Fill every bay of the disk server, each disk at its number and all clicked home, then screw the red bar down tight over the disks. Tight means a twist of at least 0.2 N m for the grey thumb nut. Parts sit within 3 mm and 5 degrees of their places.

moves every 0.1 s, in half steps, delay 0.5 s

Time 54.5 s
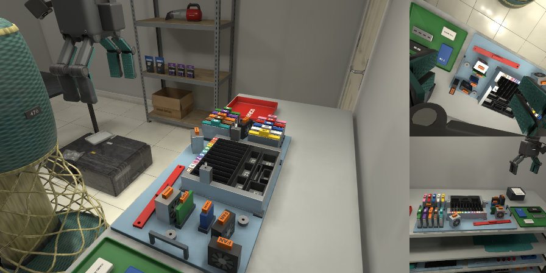C531 R457537353500600500524500597112e347439379

hold
B504500500
B516500500
B530500500
B542500499
B551500499
B557500499
B557500499
B552500499
B545500500
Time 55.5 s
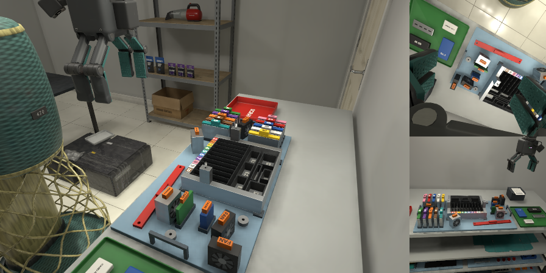C531 R466537351500600500524500597112e353439377

B532500500
B517500500
hold
hold
hold
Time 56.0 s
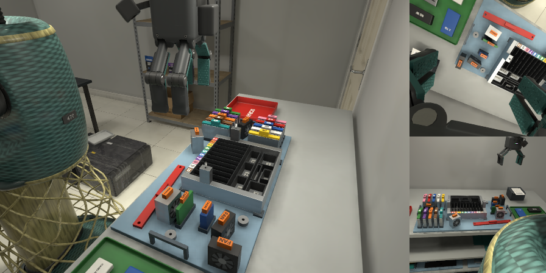C531 R494538343500600500525500597112e382439370

hold
hold
hold
hold
hold
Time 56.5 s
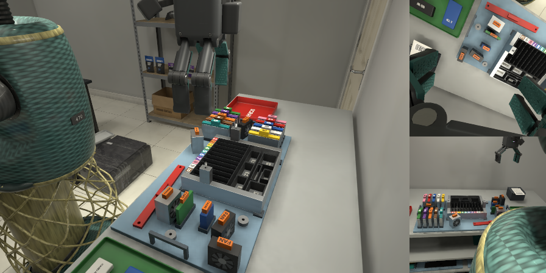C531 R500537341500600500525500597112e390439368

R502504500500500500460
R504522493500502500460
R509542485500504500460
R514562480500504500460
R515574478500506500460
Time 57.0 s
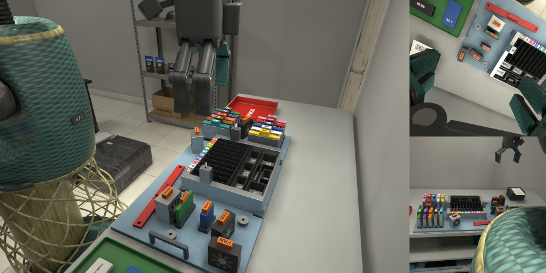C531 R500537341500600500525500597112e390439368

R514580474500508500475
R512584472500506500500
R511588470500506498500
R513586468500508498500
R513580470500508498500
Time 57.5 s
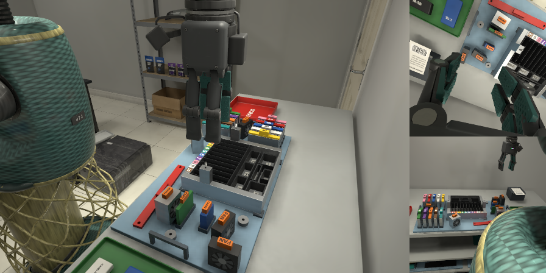C531 R503550337500600500528500596045e397442365

R514574474498506499500
R512564481498504500500
R507550486500504500500
R502526491
R500508498
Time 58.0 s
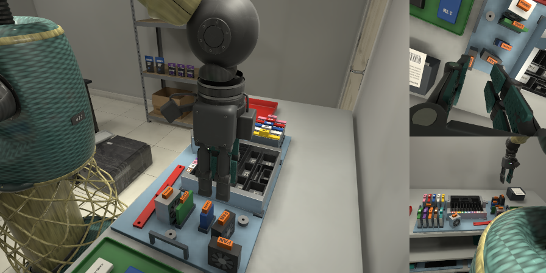C531 R506572330500600501534499594034e408448359

hold
R500498502
hold
hold
R498508500500500500503
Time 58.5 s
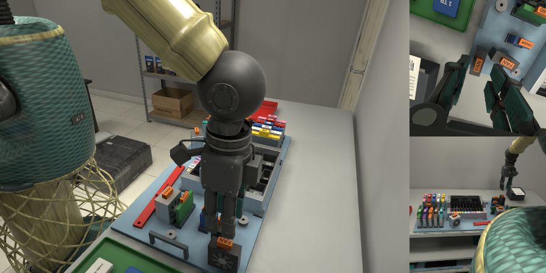C531 R508585325500600501537500593034e417454355

R500518502
R500526502500500500495
R502530500
R502534500
R502536501
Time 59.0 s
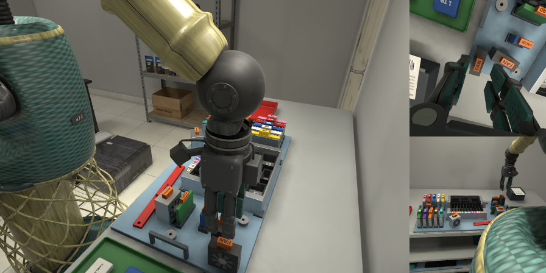C531 R508585325500600500537500593037e418454355

R502534501
R502532501
R502526501
R502520501
R500512500
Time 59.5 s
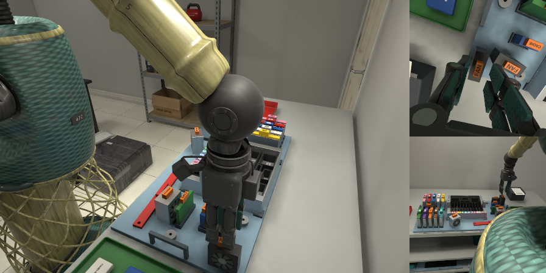C531 R509594325500600500537500593032e422458354

R498504500
hold
R500498502500502500468
hold
R500500500
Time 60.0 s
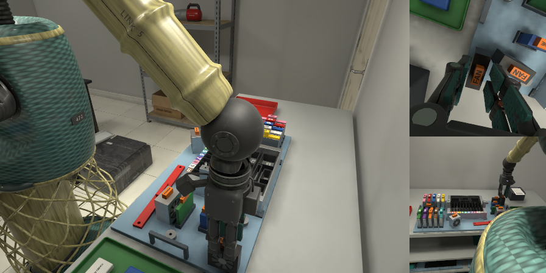C531 R509601325500600500537500593032e426460353

hold
hold
hold
hold
hold
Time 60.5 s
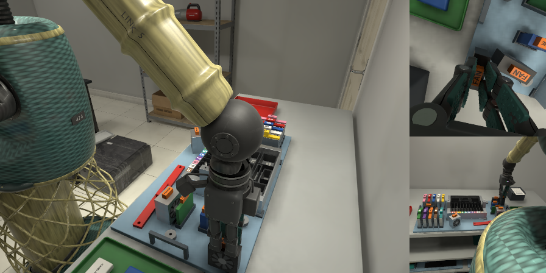C531 R509601325500600500538500592012e426460353

R500484500
R500466500
R500448500
R500438500
R500432500500494500500
R500432502500488500500
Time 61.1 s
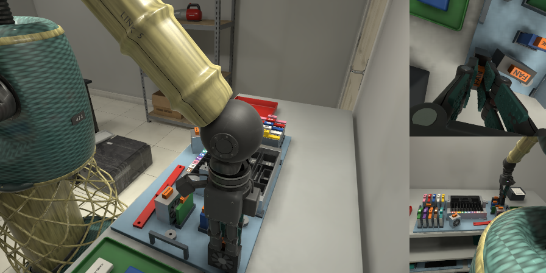C531 R509601325500600501538500592012e426461352

R502440510500478500500
R505452521500470500500
R509466535500466500500
R509478545500464500500
R511488551500464500500
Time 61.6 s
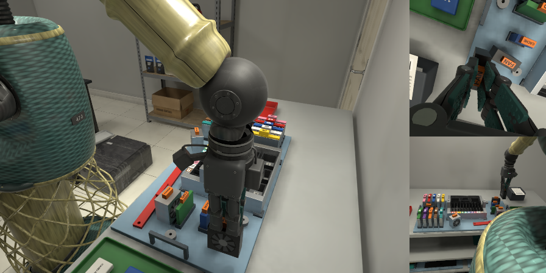C531 R509585325500600500535500594012e419455354

R512496548500466500500
R514500548500466500500
R514500548500464500500
R513498550500464500500
R513498550502466500500
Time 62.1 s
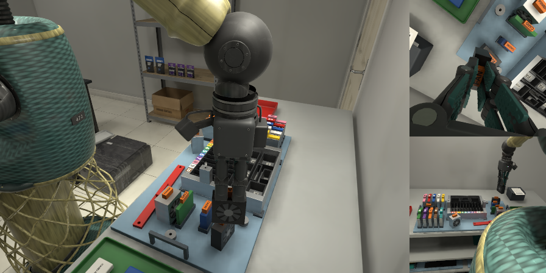C531 R511575334500600500506500600012e413451354

R512498548502466500500
R512500547500464500500
R512500547500464500500
R512500548500466500500
R512500548500466500500
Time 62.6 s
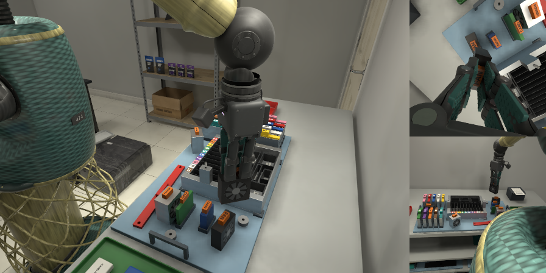C531 R515575348500600500469500595012e414452354

R512498548502464500500
R512498548502466500500
R510502549500466500500
R510512547500464500500
R510520541500464500500
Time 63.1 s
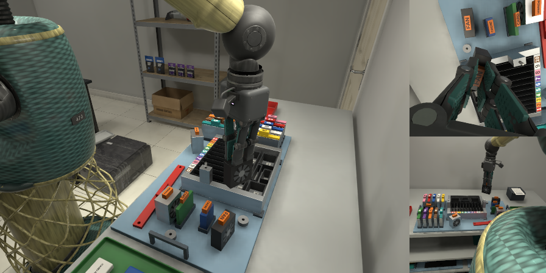C531 R518575360500600499442500581012e416453353

R507532529502468500500
R503542520502472500500
R501544512502484500500
R501536504
R500520502
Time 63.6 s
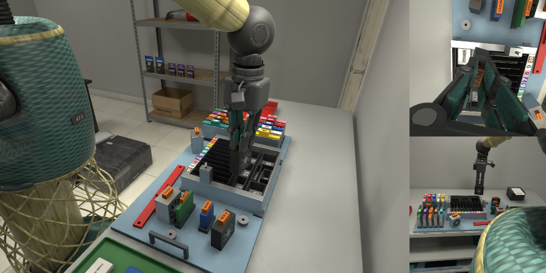C531 R521576373500600500418500557012e420456353

hold
hold
hold
hold
R498502500498498500500
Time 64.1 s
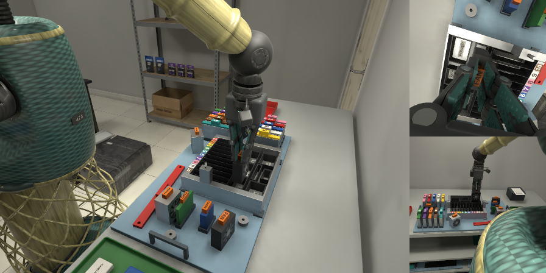C531 R522587377500600501410499543012e426461351

R498506500
R498508500
R498508500500500502500
R498508500
R498508500
R498508500
